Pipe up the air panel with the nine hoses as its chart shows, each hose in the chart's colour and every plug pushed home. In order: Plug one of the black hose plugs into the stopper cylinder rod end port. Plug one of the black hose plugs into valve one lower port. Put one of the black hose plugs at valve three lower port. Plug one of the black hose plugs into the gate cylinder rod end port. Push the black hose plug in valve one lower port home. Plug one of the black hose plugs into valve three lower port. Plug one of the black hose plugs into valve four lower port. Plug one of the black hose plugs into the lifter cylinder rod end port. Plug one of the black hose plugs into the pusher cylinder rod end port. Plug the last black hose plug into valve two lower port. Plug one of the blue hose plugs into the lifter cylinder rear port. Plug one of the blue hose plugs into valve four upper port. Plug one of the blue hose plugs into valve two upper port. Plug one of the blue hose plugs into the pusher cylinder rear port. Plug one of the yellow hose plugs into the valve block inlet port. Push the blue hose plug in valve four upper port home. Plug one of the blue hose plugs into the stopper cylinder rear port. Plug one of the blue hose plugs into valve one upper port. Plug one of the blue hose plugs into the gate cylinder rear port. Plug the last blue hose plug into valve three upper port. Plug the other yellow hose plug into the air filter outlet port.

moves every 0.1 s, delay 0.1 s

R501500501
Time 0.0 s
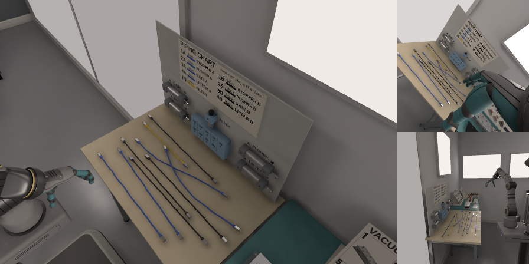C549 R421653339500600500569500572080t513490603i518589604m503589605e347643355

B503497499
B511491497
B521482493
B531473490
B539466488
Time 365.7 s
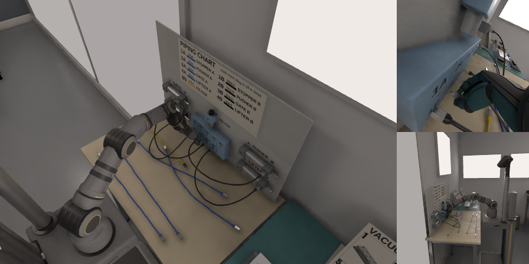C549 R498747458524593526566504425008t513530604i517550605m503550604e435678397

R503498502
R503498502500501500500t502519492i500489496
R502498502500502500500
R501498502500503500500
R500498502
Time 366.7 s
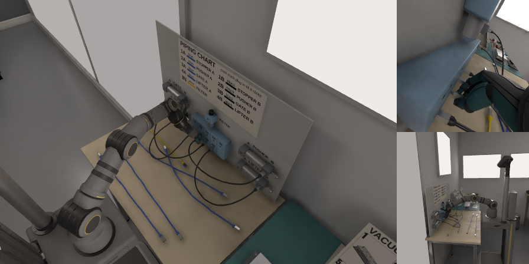C549 R499746459525594525564503423008t513530604i518551605m502550604e436682399

R502499501t503527487i499483493m502488494
Rt503530484i499480491m502487493
R503499502t503531483m501486492
R504499502i499479491m500485492
R504499503i500479490
R504500502m504487493
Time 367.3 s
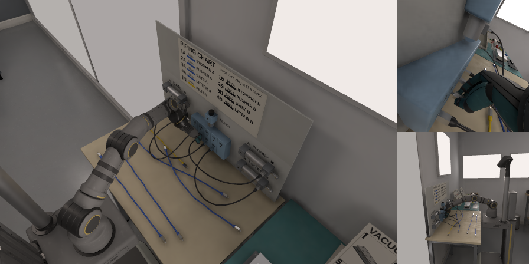C549 R499746460525594525564503423007t511531604i516551605m500549604e436682399

R504500503
R504500504
R504500505
R504500506t507529485i497480491m502484492
R504500506
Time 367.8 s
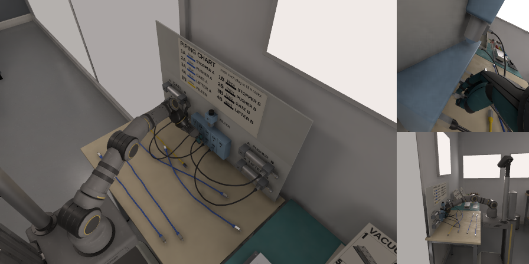C549 R500746460525594524563503423006t509532603i519550605m502551604e436684399

R504500506
hold
R504500505t510528485i497479490m505484491
hold
hold
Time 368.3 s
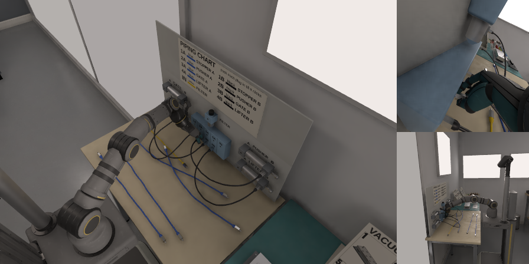C549 R500746460525594524563503423005t507533603i518551605m499551605e437686400

hold
Rt512528486i500478490
Rt513527486i500479491
R501501504t513525488i500481492m505485492
R500501504t513524489
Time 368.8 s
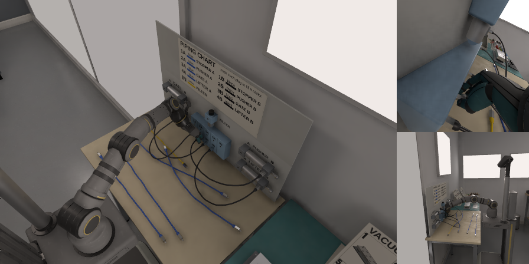C549 R501746461525594525563503423005t507533603i517551605m499551605e437686400

R500501504t512523490
R499501504t511522490i501482493
R500500505i502483493m499486492
hold
R501500506t509522490i501481492m500487492
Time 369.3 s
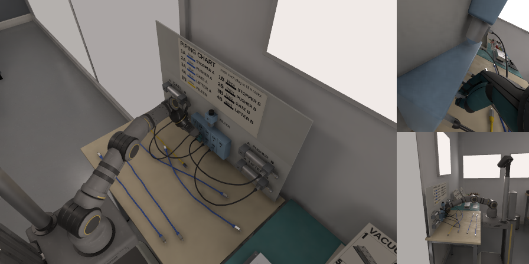C549 R500746461525594525563503423006t510532603i516552605m504550605e436685400

R502500505t509521491m503489493
hold
R502500505
hold
hold
hold
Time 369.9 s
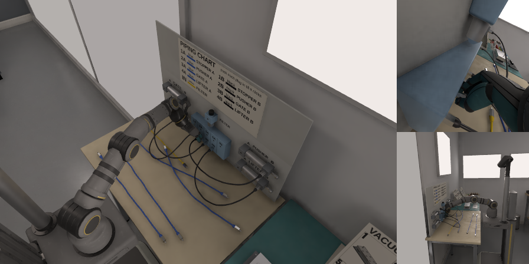C549 R500746461525594524563503423005t511533603i517553606m503550605e436686400

R502500503t504510497i500489497m501493497
R501500501t499500500i500499500m500499500
R500500499500498500500t500499500i500501500m500501500
R499499497499498500500t500499500i500501500m500502500
R498498495498498500500t501498499i500501499m500502499
R498498493498498500500t500497499i500502499m500502499
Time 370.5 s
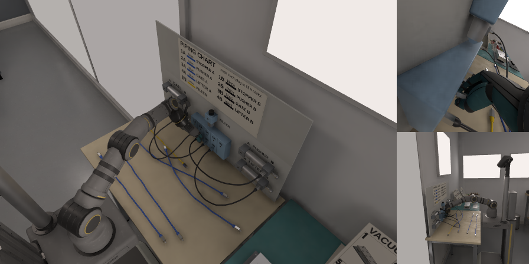C549 R500746461525594525564503424010t511531604i517555606m503552605e436684399

R498498495t500497499i499503499m500502499
Rt500497500i500502500
Rt500499501i500499501m500501500
Rt500498501i500498500
Ri500498500
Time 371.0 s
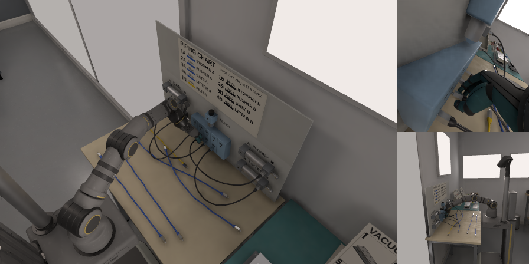C549 R499746460525594524566502425016t511527603i517557606m503555604e436682399

Rt501498501
hold
Rt501499500
hold
R501499499
R501498499
R501497500t501503501i501494500m501496501
hold
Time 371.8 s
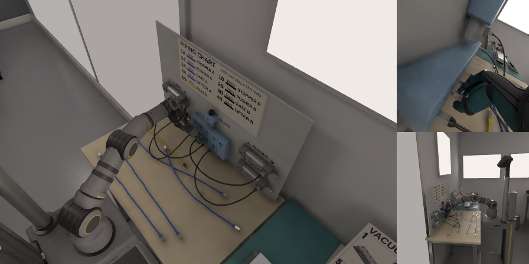C549 R499745460525594524566502425017t512525604i517555605m503555605e436682399

Ri500494500m501498501
Rt501505500i500499499m500501499
Rt500506500
Rt500502499i500496499m500497499
Rt501510496i499489497m500493498
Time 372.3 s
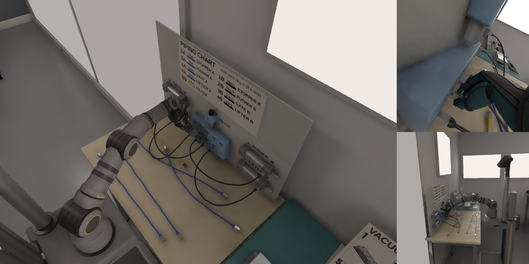C549 R499745460525594524566502424011t512530605i518553606m503555605e436682399

Rt503518492i499482494m501489497
Rt504525488i499479492m501489496
hold
Rt503525488m500491496
R500500499i503481492
